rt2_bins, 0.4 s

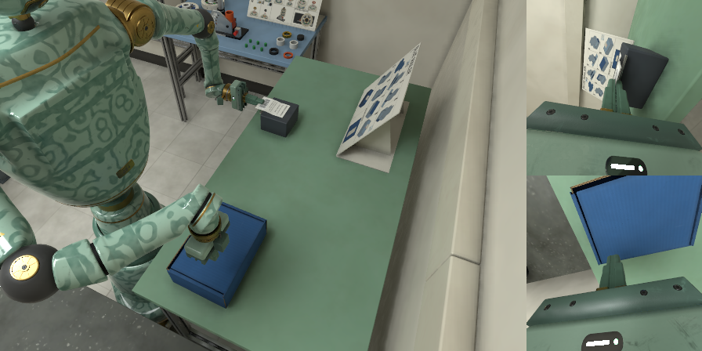R 477 -68 952, 0 0 -100, -7 100 0, 0. L 232 576 861, 100 8 0, 0 0 -100, 0. Base. Camera 772 -327 1726, -32 54 -78, 87 50 -1

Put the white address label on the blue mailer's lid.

0 128 128 128 128 128 128 254 130 128 136 128 128 128 255 128 128 128
